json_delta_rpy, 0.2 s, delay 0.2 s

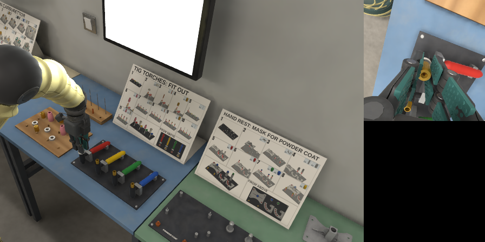R 564 -248 113, -1 1 -100, 100 7 -1, 14. Base. Camera 21 -1010 1026, 66 39 -64, 57 -81 10

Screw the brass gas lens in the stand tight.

{"arm": {"rotation": {"roll": 0.0, "pitch": 0.0, "yaw": -14.9}, "grip": 0.00}}
